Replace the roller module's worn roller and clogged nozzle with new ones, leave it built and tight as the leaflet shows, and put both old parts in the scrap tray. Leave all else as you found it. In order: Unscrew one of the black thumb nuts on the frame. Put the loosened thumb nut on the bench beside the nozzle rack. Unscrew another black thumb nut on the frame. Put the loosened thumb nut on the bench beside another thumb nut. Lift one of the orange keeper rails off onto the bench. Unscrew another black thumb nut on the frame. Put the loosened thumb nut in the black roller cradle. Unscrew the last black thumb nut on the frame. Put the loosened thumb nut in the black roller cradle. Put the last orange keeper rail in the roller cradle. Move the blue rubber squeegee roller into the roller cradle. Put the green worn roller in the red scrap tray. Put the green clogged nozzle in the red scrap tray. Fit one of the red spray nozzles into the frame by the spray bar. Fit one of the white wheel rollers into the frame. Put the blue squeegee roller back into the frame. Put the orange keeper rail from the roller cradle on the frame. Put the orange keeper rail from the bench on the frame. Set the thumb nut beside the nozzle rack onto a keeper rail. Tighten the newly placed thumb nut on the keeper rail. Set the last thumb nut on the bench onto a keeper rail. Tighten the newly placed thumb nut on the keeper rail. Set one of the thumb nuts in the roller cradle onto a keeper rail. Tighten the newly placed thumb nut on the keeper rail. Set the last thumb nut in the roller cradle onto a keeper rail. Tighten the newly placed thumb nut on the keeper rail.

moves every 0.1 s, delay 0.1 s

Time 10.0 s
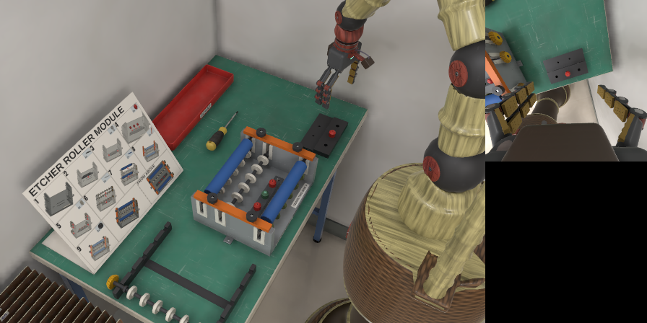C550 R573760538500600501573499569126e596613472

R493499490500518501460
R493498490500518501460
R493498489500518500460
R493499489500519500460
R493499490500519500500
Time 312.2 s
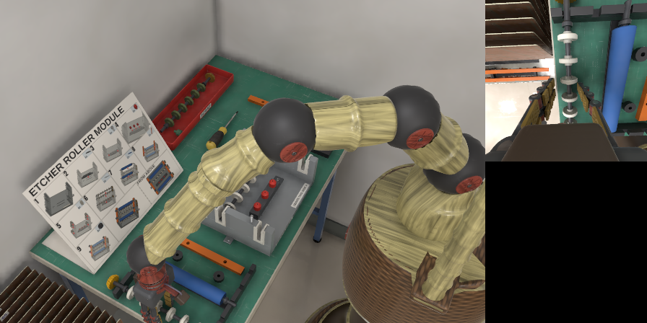C550 R452802384499600501549500587050e522654400

hold
hold
hold
hold
hold
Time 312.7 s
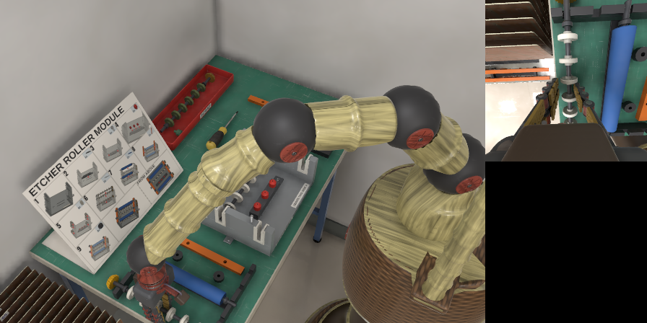C550 R452802384499600501549500587029e522654400

hold
hold
hold
hold
hold
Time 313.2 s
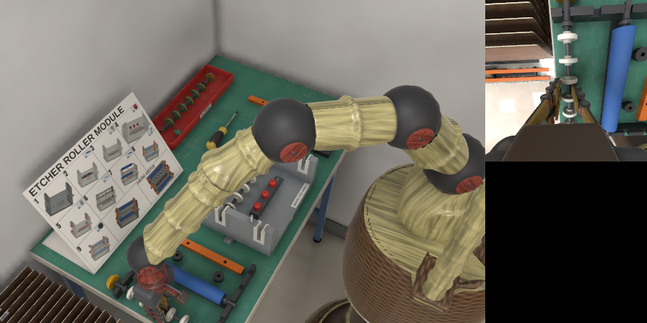C550 R452802384499600501549500587021e522654400

hold
R502494500
R502490500
R501487500
R501487501
R501487501
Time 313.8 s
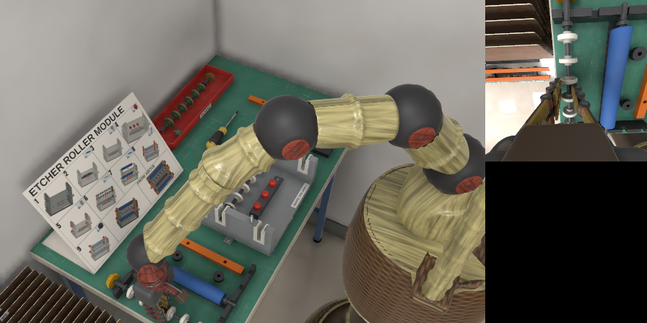C550 R453799384499600501549500587021e523652400

R501486501
R502478502
R503468503
R505463504
R505463504
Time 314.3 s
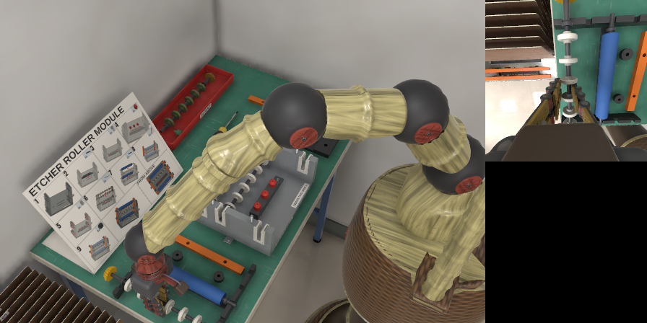C550 R453789385499600501549500587021e527645401

R505464504
R504464504
R504464503
R505466505500501499500
R515477515500508499500
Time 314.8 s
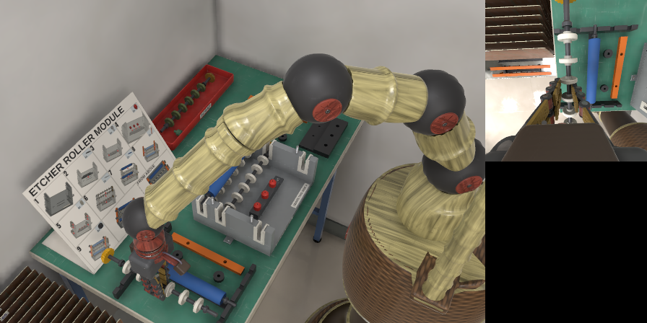C550 R455770386499600501549500587021e534633404

R525490525500515500500
R530496531500518500500
R531495532500519500500
R530496531500519500500
R530497529501519499500
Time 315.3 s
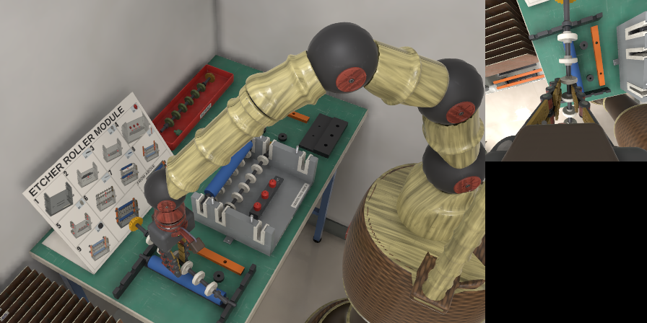C550 R466764399499600500570501571021e544624411

R530497529501519499500
R530496530501519500500
R530496531500519500500
R530496531500519499500
R530496530500519499500
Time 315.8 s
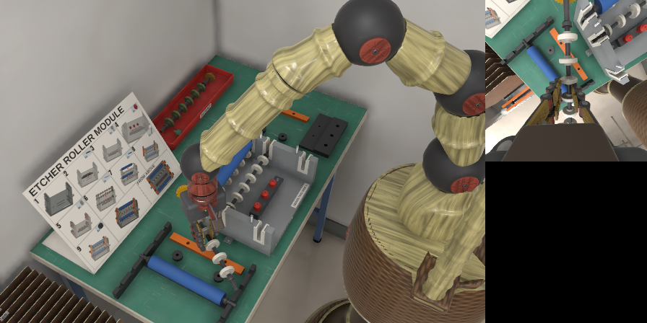C550 R482763415499600500591501542021e554617419

R530496530501518500500
R530496530501518500500
R531496529501519499500
R530497529501519499500
R530497530501519499500
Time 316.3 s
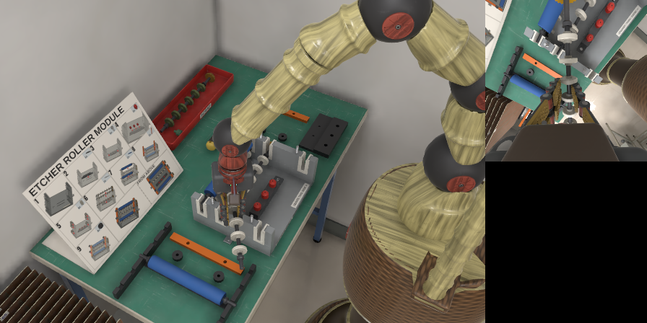C550 R498762432500600500600500507021e564611426

R530497530501519500500
R530496530501518500500
R530498530500515499500
R530500531500513499500
R530503531501512499500
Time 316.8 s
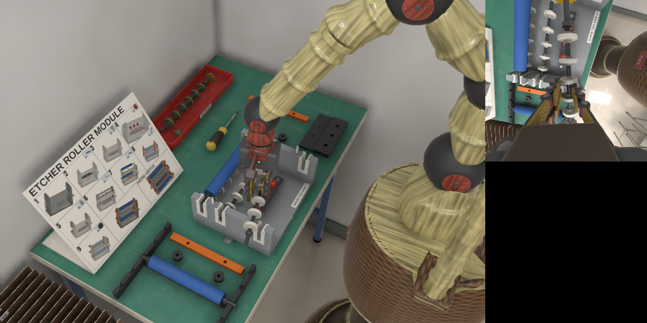C550 R513762448500600500596500473021e573608432

R530503530501512500500
R530502530501511500500
R528502528501510499500
R518507518501507499500
R507513506
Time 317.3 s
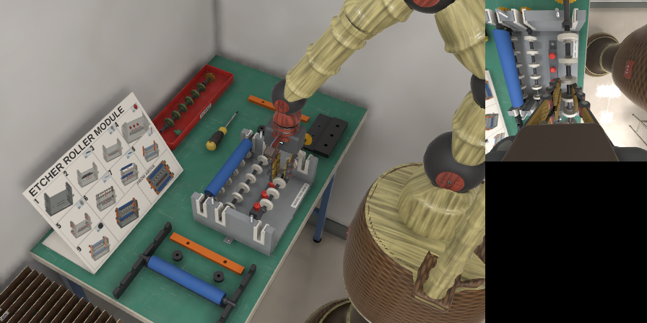C550 R527764463499600500589500454021e580607438

R500516500
R499515499
R501515500
R502514500
R502508500
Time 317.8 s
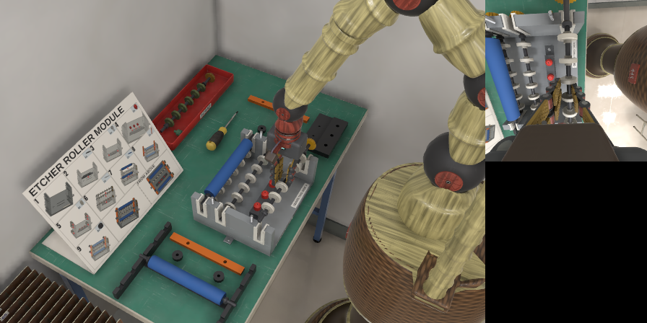C550 R530773465501600500587499450021e574612442

hold
hold
hold
R502501500
R502504501
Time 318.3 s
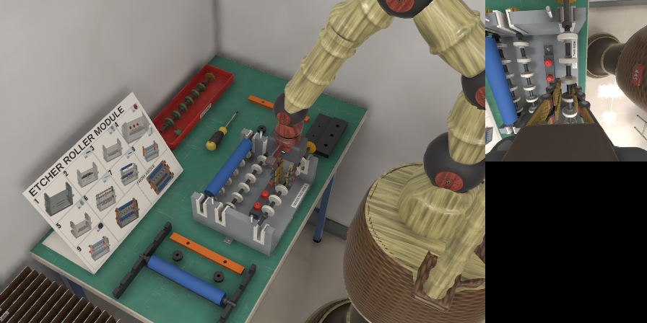C550 R530775465500600500587500450021e572613443

R502505501
R502504500
R502504499
R502504500
R502502500
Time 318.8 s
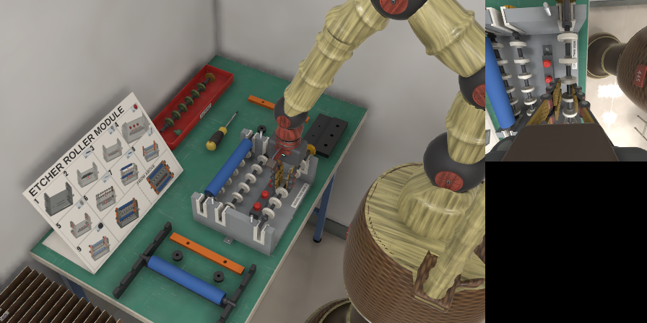C550 R530778465501600500587500450021e570615444

hold
hold
R501500501
R501502501
R501504501
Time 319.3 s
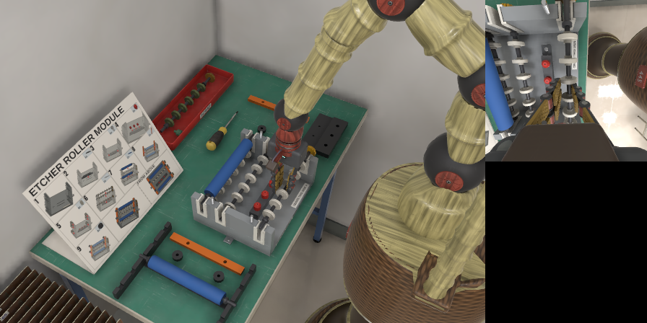C550 R531780465500600500587500450021e570616445

R501504500
R501503500
R501503500
R502504500
R502503500
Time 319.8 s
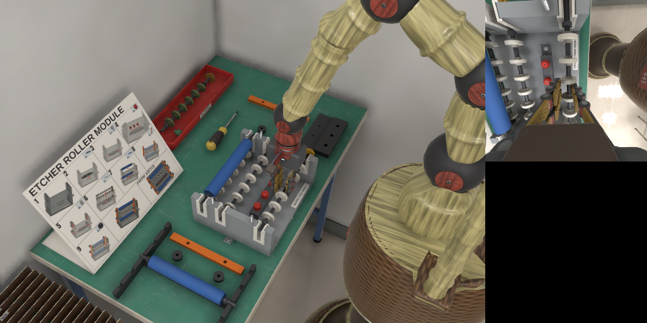C550 R530782465501600500587500451021e567618446

R501501501
hold
hold
hold
R501502500
R501507500
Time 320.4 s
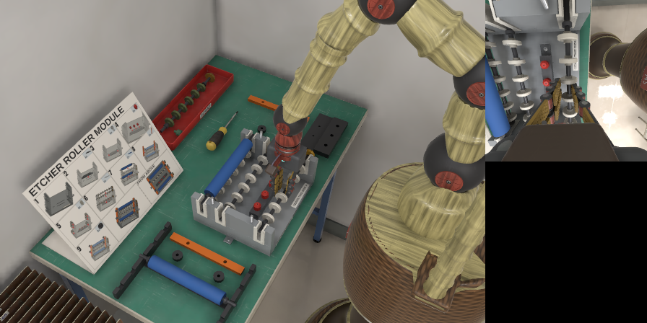C550 R530784465500600500587500451021e567618446

R501509500
R501508500
R502508500
R502508500
R502506501
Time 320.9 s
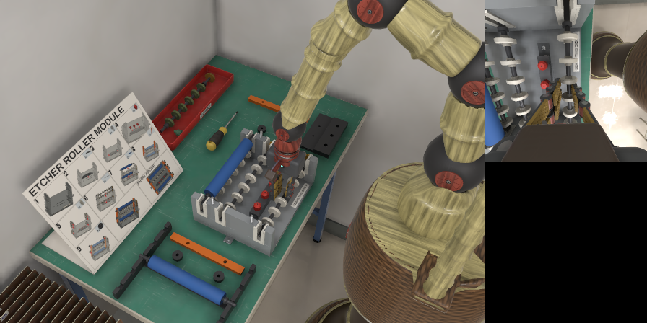C550 R530789465500600500587500451021e563622448

R502504501
R501503500
R501503500
R501502500
hold
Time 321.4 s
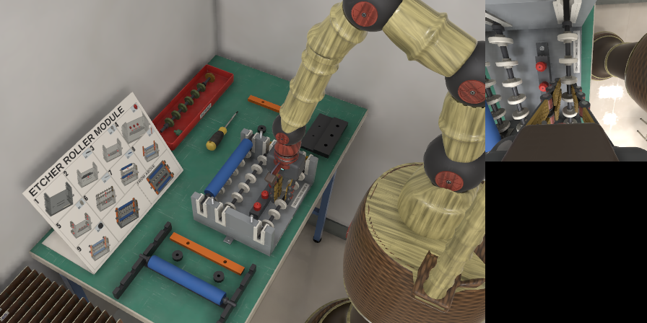C550 R530792465501600501587500450021e561624449

hold
R501501500500500500516
R501500500
hold
R501500500500500501500
hold
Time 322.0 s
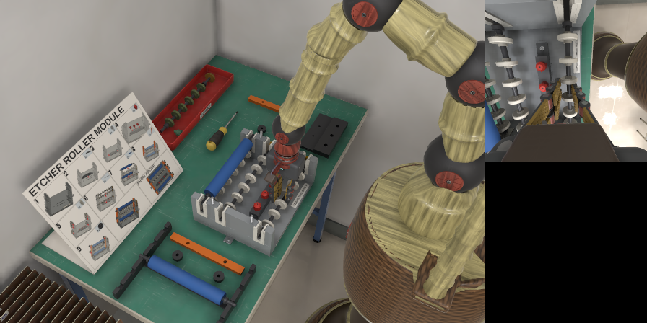C550 R530792465501600501587499450022e561624449

hold
hold
hold
hold
hold
R501490501
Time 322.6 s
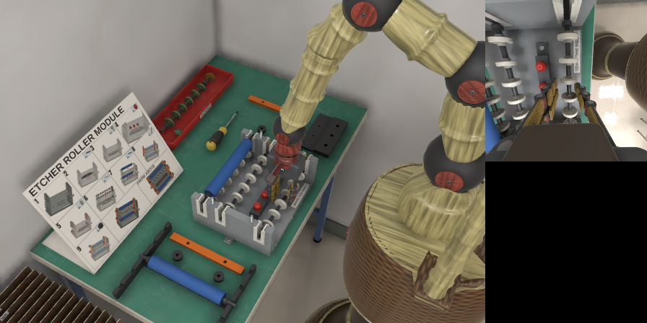C550 R530792465500600501587500451037e561624449

R502482501
R502478500
R503479499
R500479501
R500481501
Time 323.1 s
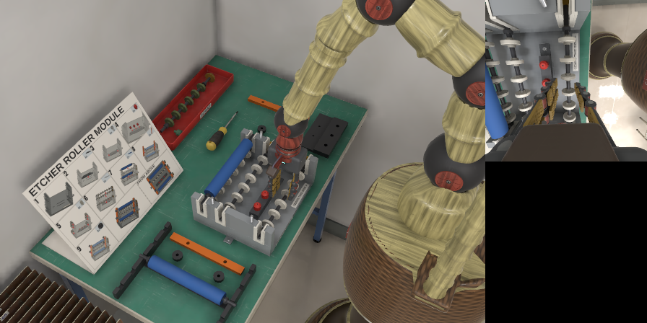C550 R531784465500600501587501450037e567619446

R501488501
R502495500
hold
hold
R494486495500495500500
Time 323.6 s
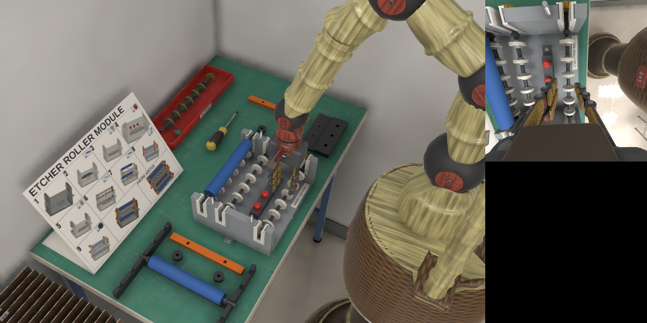C550 R531779465500600501587500451037e570615445

R487474489500490500500
R484469486500488500500
R484472484500487500518
R479483481499485500500
R475494478499483500500
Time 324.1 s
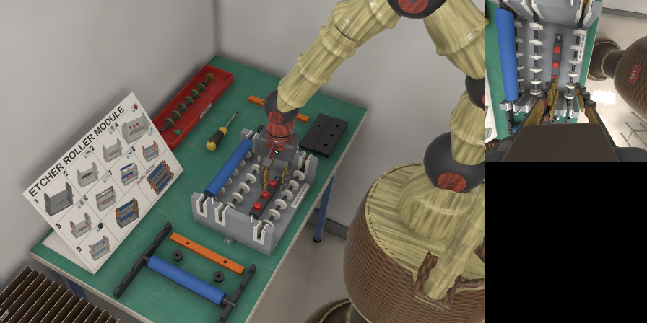C550 R524768460500600501594501466037e574610438

R473500476499482500500
R474499475499482500500
R474498475500482500500
R475498476500482501500
R475499476499482501500
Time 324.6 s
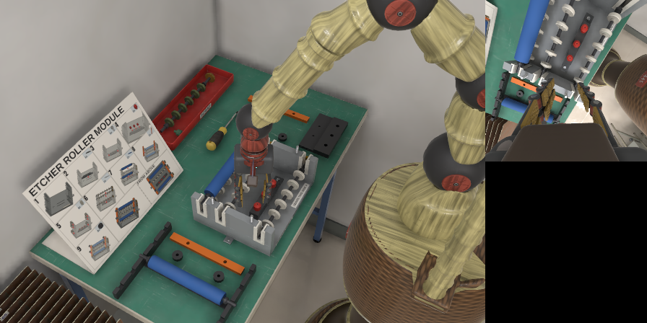C550 R508766445501600502600499502055e567611432

R474499477499482500500
R474499477499482500500
R474499477499482501500
R474498477499482501500
R475498477499482501500
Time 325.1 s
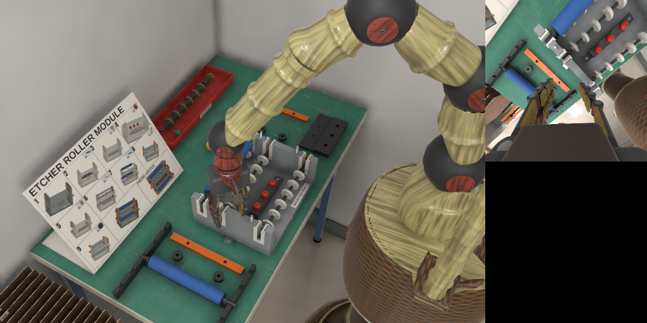C550 R493767432500600501593499536055e558615427

R475498477499482501500
R475500477500482501500
R476508477500482500500
R478517476499482500500
R478522477499481501500
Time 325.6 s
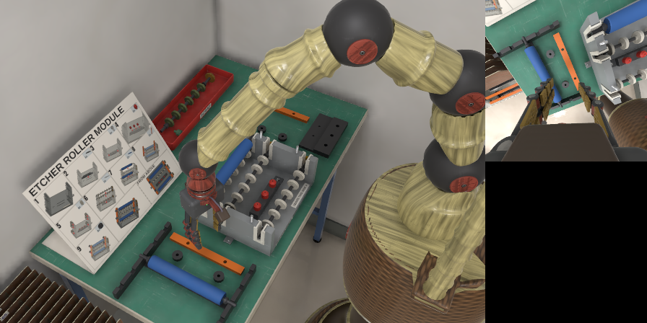C550 R479769419501600501576499565055e549620421

R478522477499481501500
R479521477500481501500
R480522479500483501500
R488526487499490501500
R497530496
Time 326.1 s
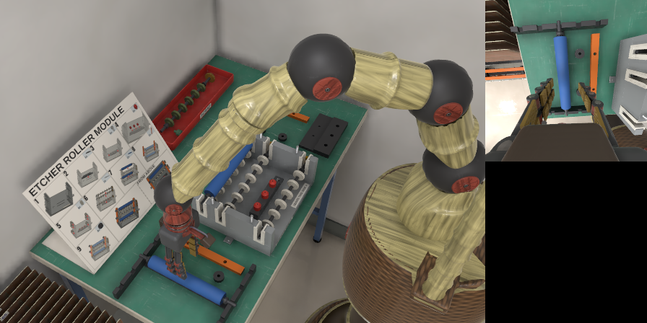C550 R466783407500600501550499587055e536633414

R502532501
R502531502500500501500
R502524501
R501515500
R502511500
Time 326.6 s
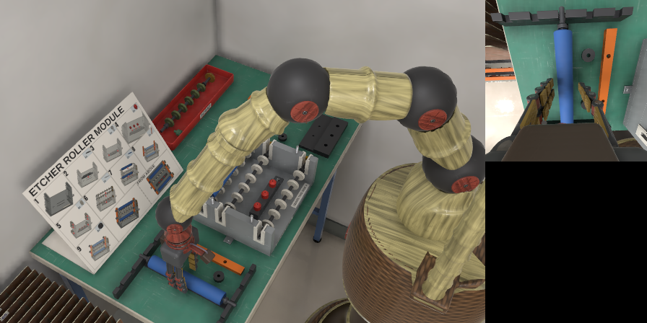C550 R466799407500600501549499587055e528644413

R502510500
R502506500
hold
hold
hold
hold
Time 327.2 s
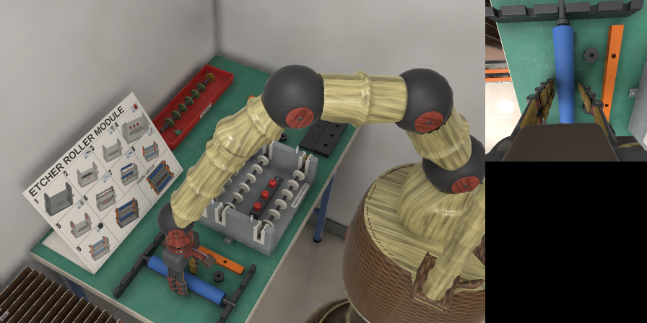C550 R466803407500600501549499587055e526647412

R501498501500500500469
hold
hold
hold
hold
hold
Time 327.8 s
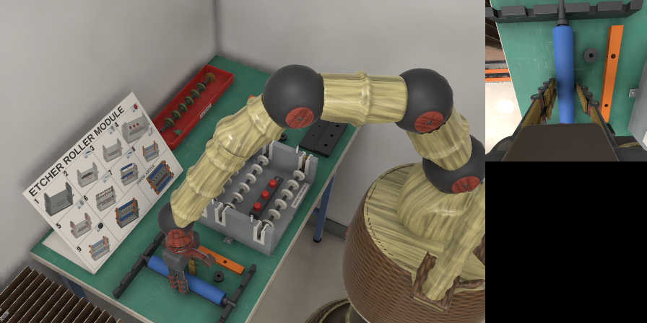C550 R466803407500600501549499587042e526647413

hold
hold
hold
hold
hold
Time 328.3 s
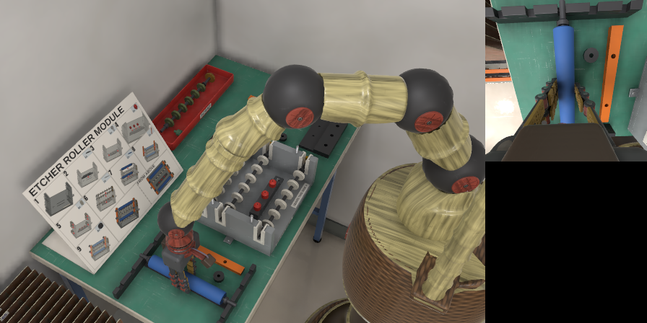C550 R466803407500600501549499587034e526647412

hold
R501492500
R501486500
R501483500
R502481500
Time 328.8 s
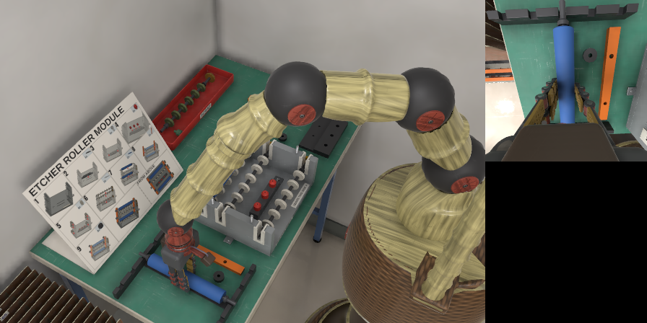C550 R466800407500600501549499587034e527646413

R503473502
R503465503
R504461504
R505462504
R505462504
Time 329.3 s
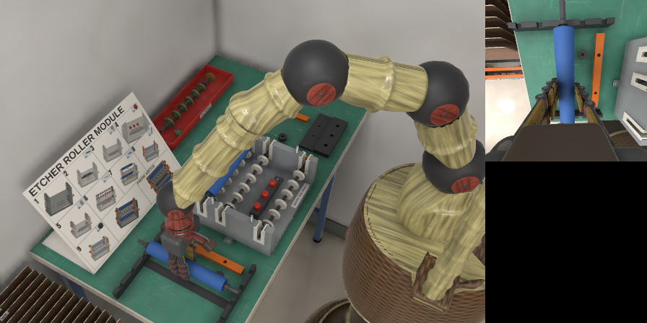C550 R467784408499600501549500587034e534635414

R505463503
R503462503500500500500
R505464504500499500500
R512476510500493500500
R520490516500486500500
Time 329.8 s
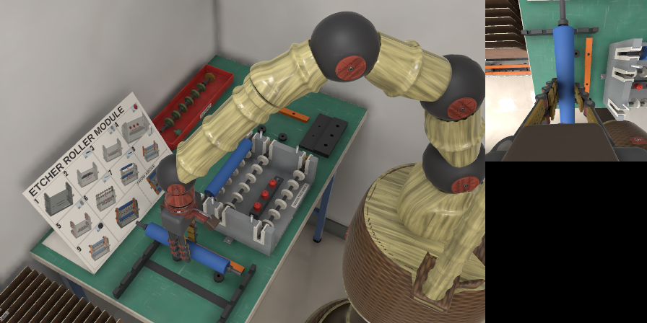C550 R469766410499600501547500588034e544624415

R523496519500483500500
R523496519500483500500
R523496519500483499500
R523496518500483499500
R522496518501483500500
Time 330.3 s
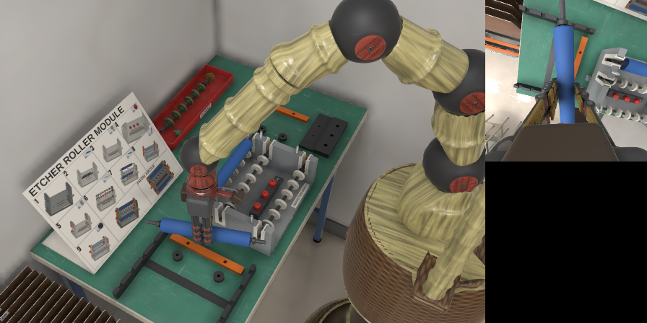C550 R481764420499600500517500599034e552618420

R523496518501483500500
R523496518500483500500
R522496518500483500500
R523496519501483499500
R523496518501483499500
